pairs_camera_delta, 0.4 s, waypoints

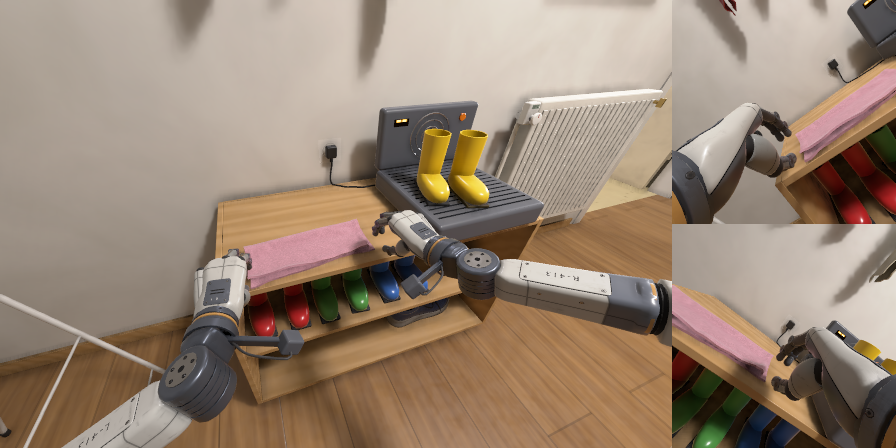R 107 35 586, -31 26 91, -36 -92 15, 25, tips 15 27 124, 24 67 125, 6 67 125, -10 41 66, -21 39 59. L -175 103 495, -14 16 98, 13 98 -14, 26, tips 15 -26 124, 24 -67 125, 6 -68 125, -10 -41 66, -21 -39 60. Head -19 36. Camera 430, 0 -81 -59

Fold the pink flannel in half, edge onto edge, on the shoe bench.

R: position x=+0 y=+0 z=+0 grip=-1 thumb thumb_x=+0 thumb_y=+0 thumb_z=+0 index index_x=+0 index_y=+0 index_z=+0 middle middle_x=+0 middle_y=+0 middle_z=+0 ring ring_x=+0 ring_y=+0 ring_z=+0 little little_x=+1 little_y=+1 little_z=-1 | L: position x=+1 y=-9 z=+31 rotation rx=-25.8 ry=+3.4 rz=-2.5 grip=+3 thumb thumb_x=+0 thumb_y=+2 thumb_z=+0 index index_x=+0 index_y=-2 index_z=+0 middle middle_x=+0 middle_y=-2 middle_z=+0 ring ring_x=+0 ring_y=+0 ring_z=+0 little little_x=+0 little_y=+0 little_z=+0
